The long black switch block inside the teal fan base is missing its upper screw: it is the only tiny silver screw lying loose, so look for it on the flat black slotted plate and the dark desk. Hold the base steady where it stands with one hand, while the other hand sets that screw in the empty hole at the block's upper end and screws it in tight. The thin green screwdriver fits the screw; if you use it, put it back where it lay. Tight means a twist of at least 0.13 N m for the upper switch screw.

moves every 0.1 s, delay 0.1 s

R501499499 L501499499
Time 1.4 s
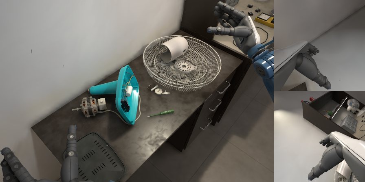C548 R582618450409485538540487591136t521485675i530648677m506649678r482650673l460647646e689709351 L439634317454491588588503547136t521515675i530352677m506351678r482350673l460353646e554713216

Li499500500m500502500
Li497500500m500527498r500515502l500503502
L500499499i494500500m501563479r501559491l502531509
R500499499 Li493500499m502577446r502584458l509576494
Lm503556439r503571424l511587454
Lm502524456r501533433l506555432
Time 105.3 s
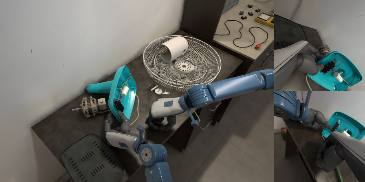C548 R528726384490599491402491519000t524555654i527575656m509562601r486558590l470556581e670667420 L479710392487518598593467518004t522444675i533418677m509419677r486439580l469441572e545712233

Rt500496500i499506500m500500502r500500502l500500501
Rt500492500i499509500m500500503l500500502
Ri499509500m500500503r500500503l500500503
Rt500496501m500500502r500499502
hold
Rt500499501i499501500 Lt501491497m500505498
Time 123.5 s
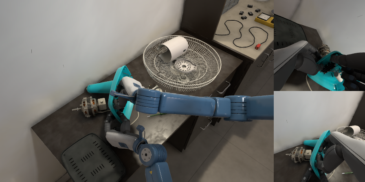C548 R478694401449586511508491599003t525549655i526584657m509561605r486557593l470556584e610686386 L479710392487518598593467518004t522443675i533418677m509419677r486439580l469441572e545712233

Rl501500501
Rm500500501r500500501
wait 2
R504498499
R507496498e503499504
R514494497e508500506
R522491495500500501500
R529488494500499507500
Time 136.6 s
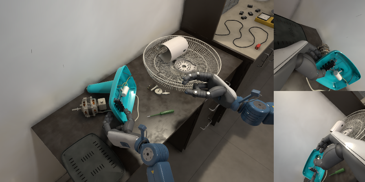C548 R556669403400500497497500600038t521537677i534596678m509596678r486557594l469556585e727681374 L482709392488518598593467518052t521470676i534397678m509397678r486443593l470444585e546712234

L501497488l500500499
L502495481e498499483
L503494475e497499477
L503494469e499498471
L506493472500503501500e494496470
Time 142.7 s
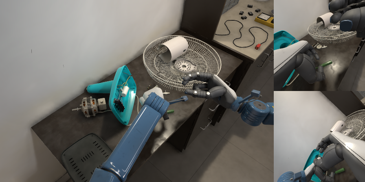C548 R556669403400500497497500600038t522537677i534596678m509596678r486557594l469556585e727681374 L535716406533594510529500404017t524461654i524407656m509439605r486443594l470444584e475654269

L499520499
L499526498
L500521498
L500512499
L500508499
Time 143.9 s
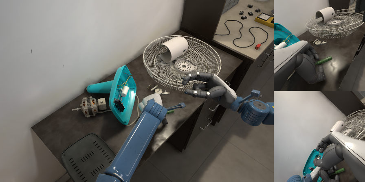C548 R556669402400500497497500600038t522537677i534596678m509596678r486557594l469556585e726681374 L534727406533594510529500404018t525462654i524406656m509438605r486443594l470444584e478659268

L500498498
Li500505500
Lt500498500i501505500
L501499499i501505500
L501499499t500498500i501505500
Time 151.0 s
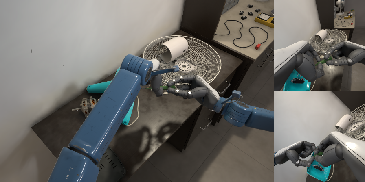C548 R538669399400501495495500600004t521553676i533574676m508583678r486557589l470557580e706698366 L526672401535594500503499400001t525450655i526420658m509436589r486439579l469440572e464627268

Rt501513496m500491496r500501496l500501497 Lt500491496i502510494
Rr500501496l500501497 Lt501490495i503511493
Rr500501496l500501497 Lt501489495i503512492
Rt501514496r499501496l500501497
hold
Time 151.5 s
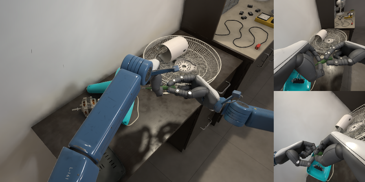C548 R538668399400501495495500600004t521553676i533574676m509583678r486558582l470559574e706698366 L526672401534594500503499400001t526450655i527420658m509436589r486439579l469440572e464627268

L501498498501500500500
Rm500490496r500502498l500501499
hold
Lt500494498i501507497
Lt500501500i500501500
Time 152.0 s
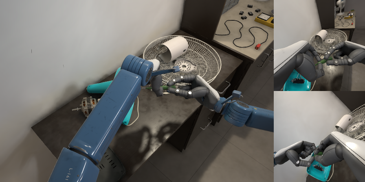C548 R538668399400501495495500600004t522553676i533574676m509583678r486560579l469560573e706698366 L526672401534594501503500400001t526450655i527420658m509436589r486439579l469440572e463627267

Li500499500
hold
L500499499t500501500i500499500
Lt500502500i500498500
Lt500505500i499494500m500500501r500500501l500500501
Lt499508500i498490499m500501507r500500504l500500504
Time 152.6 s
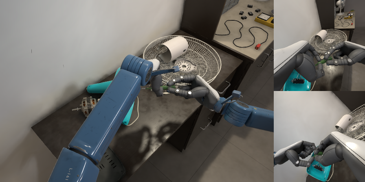C548 R538669399400501495495500600004t522553676i533574677m509583678r486560579l469560573e706698366 L526672401534594501503500400004t525452655i527418658m509436589r486439579l469440572e463627267

Rt500513495i500498499m499489495r499501500 Lt499510500i498489499m500501508r500503508l501503507
Lt498511502i498489499m500500508r500502505l502504508
Lt499507501m500500508r500503508
Lt499503500m500501507r500502506l500500502
Rt499508498i500501501m499491496r500501499 Lt500499499m500501506r500502505l500500503
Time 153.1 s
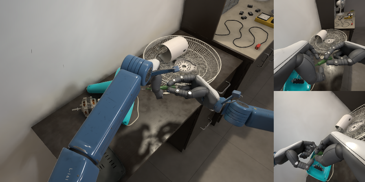C548 R538669399400501495495500600004t522554676i533574676m509583678r485561580l469560573e706698366 L526672401534594501503500400024t524465656i524403657m509437600r486442589l470444581e463627267

Lt500499499r500500503
hold
Lm500500501l501500502
Ll501500501
L500497499
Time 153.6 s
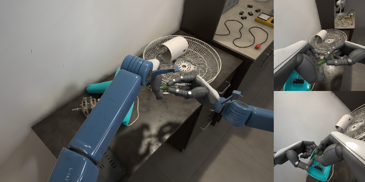C548 R538669399400501495495500600005t522553676i534575677m508583678r486561579l469560572e706698366 L526672401534594501503500400023t524464655i524402657m509438605r486443593l470444584e463627267

L498493499
L496487498
L492481496501498499500
L487476491502495497500
L484479486503491495500
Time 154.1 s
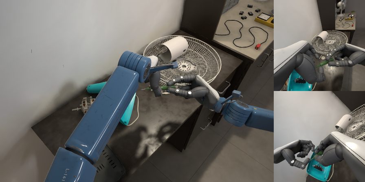C548 R538669400400501495495500600005t522553676i534575677m508583678r486561579l469560572e706698366 L523665400536593504506502400023t524464655i524402657m509438605r486443594l470444585e462624264

L485488481505488493500e492503466
L487496479506486492500e494509462
L487497479506486492500
L487499479506486492500
L488502479505486491500
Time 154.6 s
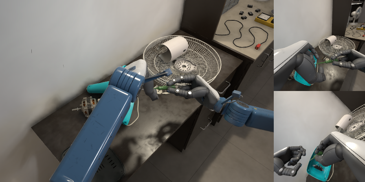C548 R538668399400501495495500600005t522553676i534575677m508583678r486561579l469560572e706697366 L516661392544587521529509405023t524464655i524402657m509438605r486443594l470444585e459627248

L488504480505486491500
Rt498508498 L489507480506487492500
L489510480506487492500
L489512480506486492500
L489513480505486492500
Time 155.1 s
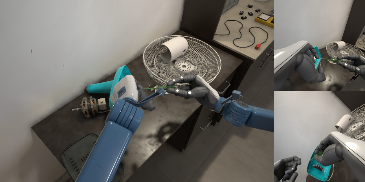C548 R538669399400501495495500600005t521553676i534575677m508583678r486561579l469560572e706697366 L510664382548577543554512417023t524464655i524402657m509438605r486443594l470444585e462637227

R501499500 L489513480505486492500
L489513481506486491500e514522468
L490513481506486492500
L492510485505489494500
hold
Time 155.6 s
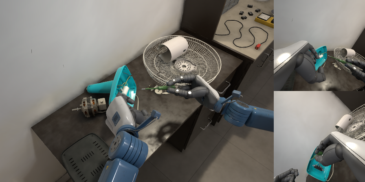C548 R538668399400501495495500600005t521553676i534575677m508583678r486561579l469560572e706697366 L503670372544563563576511436023t524464655i524402657m509438605r486443594l470444585e471651207

L500501499
hold
hold
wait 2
Lt500503505i500495507m499500506
Lt500516517i501479519m498499529
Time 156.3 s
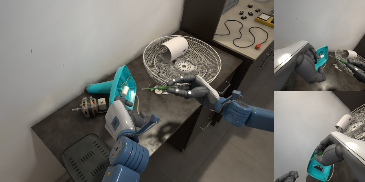C548 R538669399400501495495500600005t521553676i534575677m508583678r486561579l469560572e706698366 L503670372544563564577511437023t524464655i524402657m509438605r486443594l470444585e471651206

Lt500531522i504462521m498470559
Lt501540515i509462512m500424563
Lt499535504i508473501m502426540
Lt498520498i506492499m502450512
Lt498509498i502495499m501476500
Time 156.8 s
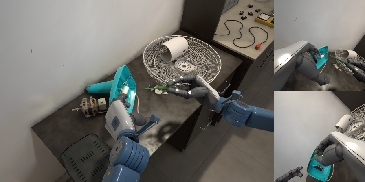C548 R538669399400501495495500600005t521553676i534575677m508583678r486561579l469560572e706698366 L503670372544563564577511437129t523511677i532354678m508367678r486443594l470444585e471651206

hold
hold
hold
R494501497500502497500 L499506497502493496500t499493501i500505501m500503500
R487503494499504494500 L496513496505487493500t499489501i500509501m500507500
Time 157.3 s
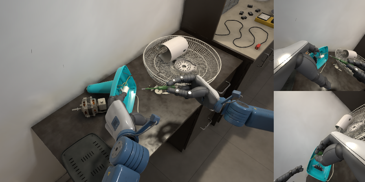C548 R538669399400501496496500600005t521553676i534575677m508583678r486561579l469560572e705698366 L502670372544563565577511438136t522515675i533352677m509351678r486443594l470444585e472654206

R483503492499505493500t498509497m500490495 L495517495506485491500t500487501i500511501m500510500
R483504492499506492500t498508497e468511503 L495517495507485491500t500489500i500510500m500511500
R483504493500506492500e467511502 L496517495507485492500t500489500i500510500m500511500
R483503493500505493500t498509497 L496517495506485492500t500489500i500510500m500511500e532537495
R483504493499505493500t498509497m500491496 L496517496506485491500t500489500i500510500m500511500e533536497
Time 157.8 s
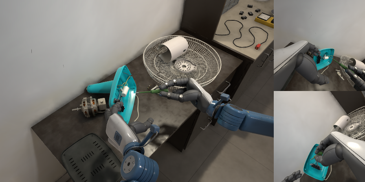C548 R530672397401514505505501600005t521553676i533575677m508583678r486561579l469560572e692703366 L499678371534550580591504458111t521498676i533367678m509365678r486443594l470444585e484669201

R483504493499505492500 L496517496506484491500t500489500i500511500m500511500e537537499
R483504493499505492500t498510497 L496517496506484492500t500489500i500511500m500511500e541538501
R484503493499505493500t498509497 L495517497506484492500t500490500i501511500m500511500e543537503
R484504493499505493500 L495518499507484492500t500490500i500510500m500511500e544536506
R484503494500505493500 L495518500507484492500t500491500i500510500m500511500
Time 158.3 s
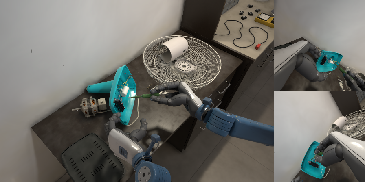C548 R520675393405528515516501599005t521553676i533575677m509583678r486561579l469560572e671709361 L495687369515535592599491487073t521480677i534386678m509384678r486443594l470444585e508691201

R490502496500503495500 L495520503506484491500t500492500i500505500m500511500
L493522506506484491500t500498500i500506500m500505500
Rt498510497 L492524512506485492500t500498500m500504500
Rt498509497 L490526517506484492500t500500499i500502500m500501500e545526533
L488528521506484492500t500493499i500504499m500504499r500500498l500500498e543523539
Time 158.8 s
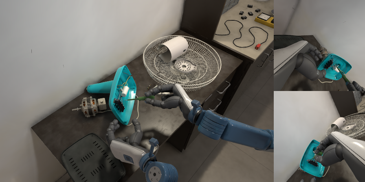C548 R516677392408534518519500598005t521552676i533575677m509583678r486561579l469560572e665710359 L490697372496524597597478509055t521472677i533396678m509395678r486443594l470444585e527703208

L489528521506485492500t500499500i500501500m500501500r500500501l500501500e540519539
L494518513504490495500t500497500i500503499m500502499r500500499l500500499e526511527
Lt500502501i500499500m500499501r500500501l500500501e512504512
hold
hold
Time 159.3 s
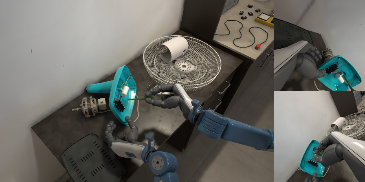C548 R516677392408534518519500598005t520552676i533575677m509583678r486561579l469560572e665710359 L484707380479517596591467525049t521469676i533399678m509398677r486443593l469445584e542711222

hold
hold
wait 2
L500499500
hold
hold
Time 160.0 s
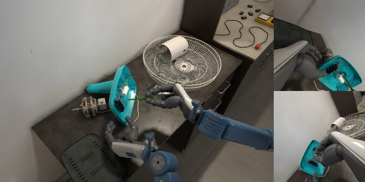C548 R516677392408534518519500598005t520552676i533575677m509583678r486561579l469560572e665710359 L484707380479518596591467526052t521470677i533397678m509397678r486443594l469444584e542711222

hold
L499501513500499500500
L497503526
L496504533500499500500e498501536
Rt499509497 L495504530l501500500e496499532
L497502518
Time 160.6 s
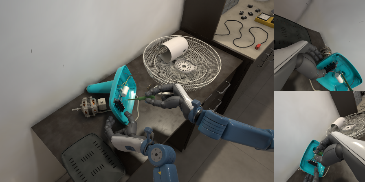C548 R516677392408534518519500598005t520552676i533575677m509583678r486561579l469560572e665710359 L482709389478517596590467527052t521470677i533397678m509397678r486443594l469444584e542712232

hold
L501499499
hold
L500500500500500500500t500498500i500501500m500502500
R500499500 L497501499t500494500i500504500m500506500
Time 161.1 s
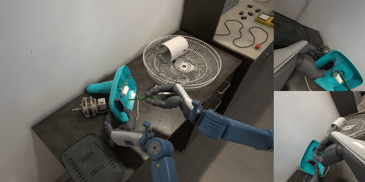C548 R516677392408534518519500598005t521552676i533575677m509583678r486561579l469560572e665710359 L481709393478518596590467527052t521470677i533397678m509397678r486443594l470445584e542711237

L494501498t500491500i500508500m500509500
L495501498t500489500i500510500m500511500
Lt500498500i500511500m500506500
Lt500502499i500504500m500506499
Lt500499499m500501499
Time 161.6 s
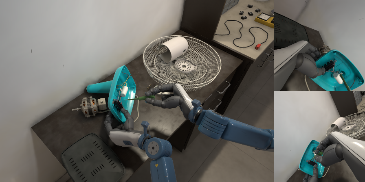C548 R516677392408534518519500598005t521552676i533575677m509583678r486561579l469560572e665710359 L480710393478518596590467527032t521462677i534408678m509409678r486443594l470445584e541711237

Lt500494499i500499500m500502499r500500499
Lt501489498i500502499m500502499r500500496l500499497
Lt501492499i500501500l500500496
Li500501500r500500496l500500496
Lr500499497l500499497
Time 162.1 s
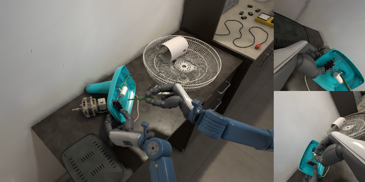C548 R516677392408534518519500598005t521552676i533575677m509583678r486561579l469560572e665710359 L480710393478518596590467527027t522458676i534410678m509411677r486443590l470444581e541711237

Lt500496499m500503499r499499497
Lt499495499i500501499
L500500499
hold
Lt500494499i500502500m500504499r500499499
Rt500509498 Lt500493499r500499498l500500499
Lt500492498r500499497l500499498
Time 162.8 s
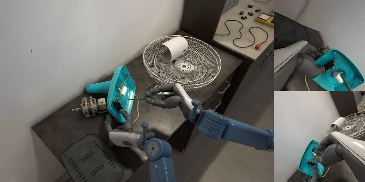C548 R516677392408534518519500598005t521552676i533575677m509583678r486561579l469560572e665710359 L480710393478518596590467527025t522458676i534411677m509411677r486442587l470443578e541711236

Lt500491498i499503499m500505498r500499497
hold
Ll501500499
Lt500491498m499506498
Lt500490497i500503499r500499499
Lt500489497i500504499r500499498l500499499
Lt500488497m500506498l500499498
Lt500487497i499505499m500507497r499499498
Lr499499498l500500498
Lm499508497
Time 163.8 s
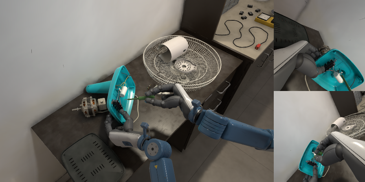C548 R516677392408534518519500598005t521552676i534575677m509583678r486561579l469560572e665710359 L480710393478518596590467526023t522456676i533412677m509412677r486440581l469441574e541711236

Lr500499498l500500499
Lt501487497
hold
Lt501487497i500505499
Lt501487497m500508497
Lt501486497i499505499m500507498
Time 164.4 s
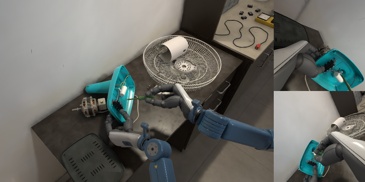C548 R516677392408534518519500598005t521552676i534575677m509583678r486561579l469560572e665710359 L480710393479518596591467526019t522454676i533414677m508414677r486439580l468441572e541711236

Lt501488497i499504499
Lt501487497i499505499m500506498
Lt501487496i499506498m500507497
Lt501486496
Lm500508497
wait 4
Lr500500499
hold
Li500505499
Lm499507497
hold
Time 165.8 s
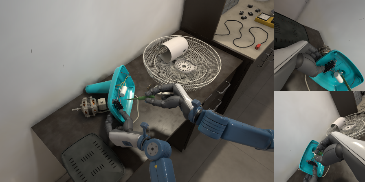C548 R516677392408534518519500598005t521552676i534575677m509583678r486561579l469560572e665710359 L480710393479518596590466526018t522454676i534415677m509415677r486439579l468441572e541711236

Li499506498
L500499499
Ll500499500
hold
hold
Lm500507498
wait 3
Li499505499
hold
Lm499507497
Li499505498
hold
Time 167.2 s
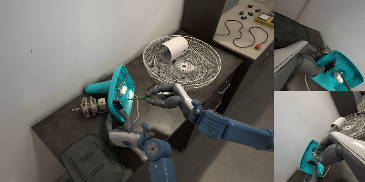C548 R516677392408534518519500598005t521552676i534575677m509583678r486561579l469560572e665710359 L480710393478518596590467527017t522454676i534415677m509416678r486439579l468440572e541711236

hold
hold
hold
hold
hold
hold
hold
hold
hold
Ll501500500
Rt499510497
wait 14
Li499504499
Lr501499500
hold
hold
hold
Lr499500500
hold
hold
hold
hold
hold
hold
hold
hold
Lt501489497i499503499m500505498
Lt500496499i500501499m500502499r501500500l499500500
Lt500501500i500499500m500499500
hold
Lt500501500i500499500m500499500r499500500l501500500
Lt500501500i500498500m500499500l501500500
Lt500503500i500496500m500497500
Lt500505500i500496500m500496500
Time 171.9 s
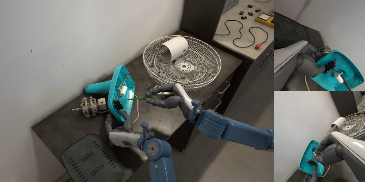C548 R516677392408534518519500598005t521553676i534575677m509583678r486561579l469560572e665710359 L480710393478518596590467527021t522456676i533413677m509414678r486439579l468440572e541711236

hold
Lt500502500i500498500m500496500r500503504l501501502
Lr500504505l502504505
Lt500499500r500503510l502503508
Ll501501505
